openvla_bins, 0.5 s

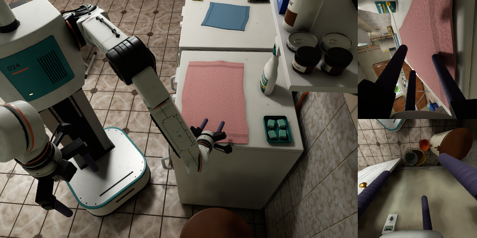R -260 160 613, 5 58 81, 77 -54 34, 116. L 146 30 1061, 36 -45 82, 1 88 48, 64. Camera 1789, -5 -58 -81

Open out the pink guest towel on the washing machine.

128 128 128 128 128 128 255 127 135 124 128 128 128 141
